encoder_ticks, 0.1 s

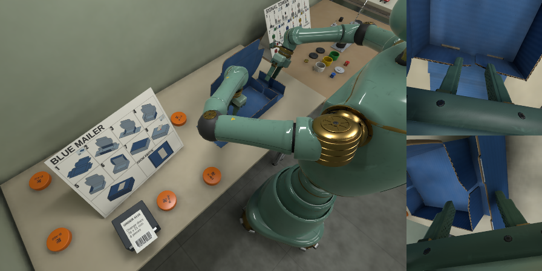R joints 66 49 -74 97 113 -77 60, 471 -172 87, -2 49 -87, 3 -87 -49, 64. L joints 78 31 -90 98 103 -100 10, 460 126 70, -1 0 -100, -100 -4 1, 36. Torso joints 337. Base. Camera 55 664 868, 41 -37 -83, -67 -75 1
2797,2609,1204,3157,3338,1176,2731,64,2930,2402,1026,3157,3223,915,2164,36,337,0,0,2048

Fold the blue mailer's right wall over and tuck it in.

2772,2577,1215,3140,3336,1217,2709,64,2915,2401,1025,3149,3198,929,2154,36,336,0,0,2048
